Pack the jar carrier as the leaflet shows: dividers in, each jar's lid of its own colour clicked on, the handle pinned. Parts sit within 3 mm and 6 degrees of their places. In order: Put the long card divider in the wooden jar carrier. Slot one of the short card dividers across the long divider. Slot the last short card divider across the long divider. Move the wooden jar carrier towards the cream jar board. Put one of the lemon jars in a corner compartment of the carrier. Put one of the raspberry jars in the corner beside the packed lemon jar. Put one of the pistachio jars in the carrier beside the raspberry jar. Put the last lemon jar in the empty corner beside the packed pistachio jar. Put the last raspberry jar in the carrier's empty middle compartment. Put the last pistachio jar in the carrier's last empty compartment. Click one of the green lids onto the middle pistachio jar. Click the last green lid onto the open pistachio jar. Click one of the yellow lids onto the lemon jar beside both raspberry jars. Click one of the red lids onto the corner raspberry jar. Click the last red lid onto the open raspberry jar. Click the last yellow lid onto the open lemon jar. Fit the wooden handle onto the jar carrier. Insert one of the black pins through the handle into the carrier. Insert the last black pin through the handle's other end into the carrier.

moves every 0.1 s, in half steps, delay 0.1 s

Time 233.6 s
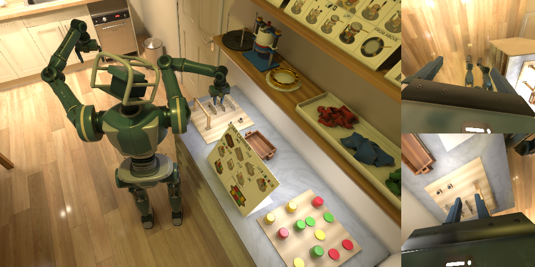C552 R530747501501600499403500476031e458695523 L344715560501600501599499510110e318693496

E414501
E449501
hold
hold
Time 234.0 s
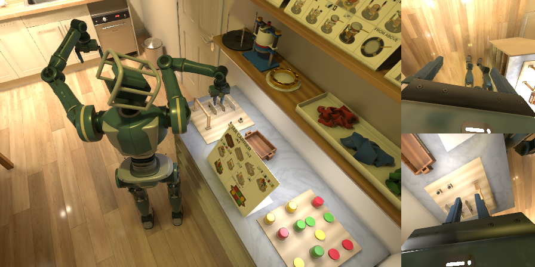C552 R530747501501600499403500476031e458695523 L344715560501600501599499510110e318693496

hold
hold
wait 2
R504508511
R511520525500498500500
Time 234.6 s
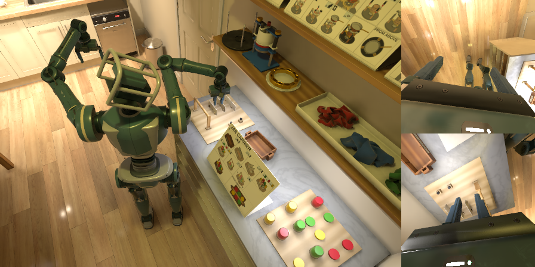C552 R530747501501600499403500476031e458695524 L344715560501600501599499510110e318693496

R521536545500496500500
R528548564500494500500
R534556575500492500500
R536560580500492500500
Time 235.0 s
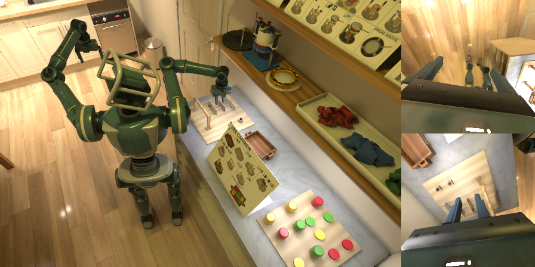C552 R534754510501600499404500474031e460700526 L344715560501600501599499510110e318693496

R536560580502492501500
R534558579503492499500
R534558579501492498500
R534558579501492498500
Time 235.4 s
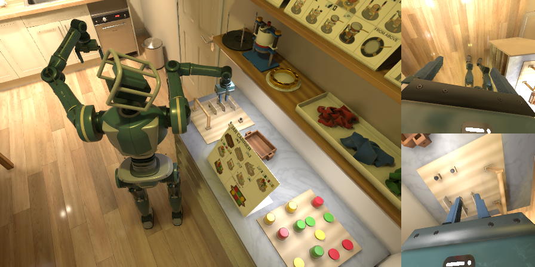C552 R542768528500600499406500467031e468710529 L344715560501600501599499510110e318693496

R532560579502492501500
R531562580502492501500
R532562579501492498500
R533562581501492498500
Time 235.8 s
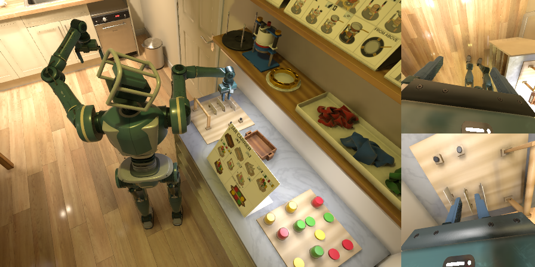C552 R549781545500600499408499462031e477718531 L344715560501600501599499510110e318693496

R534554584503492499500
R534548584502494501500
R532540570501494498500
R526534554501494498500
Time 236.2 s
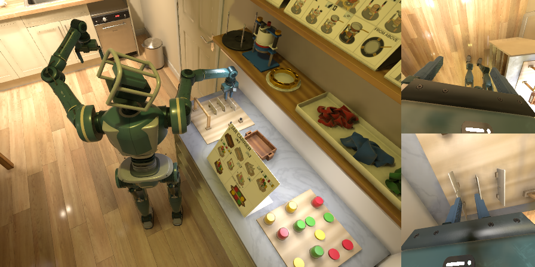C552 R556792562500600499410499457031e491725529 L344715560501600501599499510110e318693496

R515524534
R508516517
hold
R502502501
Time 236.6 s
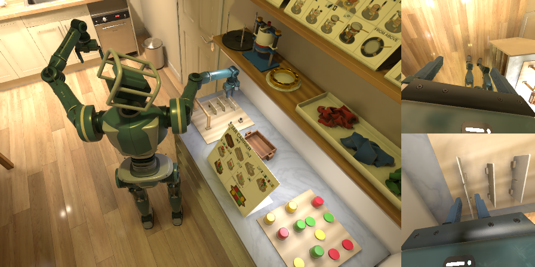C552 R558797568501600499411500455031e496728528 L344715560501600501599499510110e318693496

hold
hold
R501506503
R503512503
